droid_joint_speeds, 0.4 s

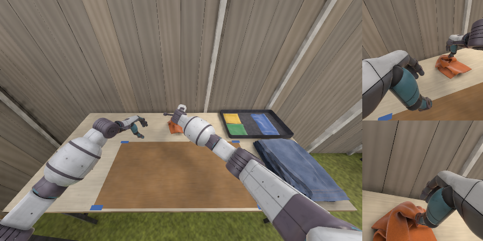R joints 56 10 -56 65 -12 -58 83, 920 7 895, 44 6 -90, 85 -34 40, 41, tips 21 27 153, 30 88 155, 6 89 154. L joints 23 44 -19 110 44 -54 35, 674 250 965, 16 -39 -91, -98 1 -18, 71, tips 21 -12 153, 30 -103 154, 6 -104 154. Torso joints 561. Base. Head 0 42. Camera 121 0 1549, 74 0 -67, 0 -100 0

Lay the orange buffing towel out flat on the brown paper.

[0.02, 0.05, 0.03, 0.13, 0.14, -0.05, -0.16, 0.66, 0.000, 0.000, 0.000, 0.000, 0.000, 0.000, 0.000, 0.000, 0.000, 0.00, 0.00, 0.00, 0.00, 0.00, 0.00, 0.00, 0.40, 0.000, 0.000, 0.000, 0.000, 0.000, 0.000, 0.000, 0.000, 0.000, 0.000, 0.000, 0.000, 0.000, 0.00, 0.00]
